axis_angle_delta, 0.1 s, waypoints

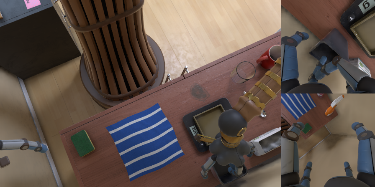R 485 -485 399, 37 4 -93, 17 -98 3, 195, tips 0 -110 179, 109 0 179, 0 109 179, -109 0 179. L 765 140 98, 50 -1 -87, -87 1 -50, 0, tips 0 -35 122, 95 0 179, 0 -20 179, -95 0 179. Camera 591 -147 1096, -21 10 -97, 42 91 1

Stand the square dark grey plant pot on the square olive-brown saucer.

right position: 0.0 0.0 0.0
left position: 0.0 -0.1 -0.2; rotation: -0.25 -0.14 -0.96 0.5; gripper: 0.0; thumb: 0.0 0.0 0.0; index: 0.0 0.0 0.0; middle: 0.0 0.0 0.0; ring: 0.0 0.0 0.0
